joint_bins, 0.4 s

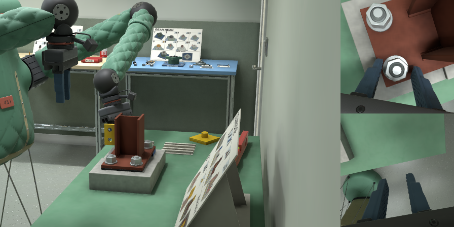R joints 125 71 -99 103 -73 111 26, 658 -520 335, 0 0 -100, 14 -99 0, 28. L joints 120 21 -115 121 -95 59 79, 642 -90 95, 35 -14 -93, -38 -92 -1, 44. Torso joints 551. Camera 1267 -1611 602, -28 93 -24, 96 29 2

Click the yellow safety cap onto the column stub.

128 128 128 128 128 128 128 65 128 128 128 128 128 128 128 103 128
